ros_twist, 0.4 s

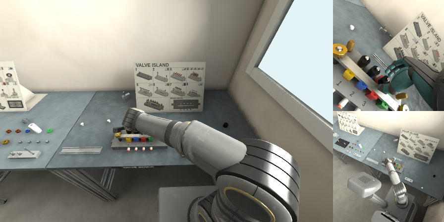R 386 260 80, 1 0 -100, 100 -1 1, 33, tips 13 16 104, 18 62 105, 3 62 105. Base. Camera 21 157 550, 72 -2 -69, -3 -100 0

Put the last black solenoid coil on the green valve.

twist: {linear: {x: 0.045, y: -0.046, z: 0.072}, angular: {x: 0.00, y: 0.00, z: 0.00}}
gripper: {position: 0.039}
thumb: {thumb_x: 0.000, thumb_y: -0.006, thumb_z: 0.000}
index: {index_x: -0.002, index_y: 0.010, index_z: 0.003}
middle: {middle_x: 0.000, middle_y: 0.007, middle_z: 0.000}
cmd_vel: {linear: {x: 0.000, y: 0.000}, angular: {z: 0.000}}
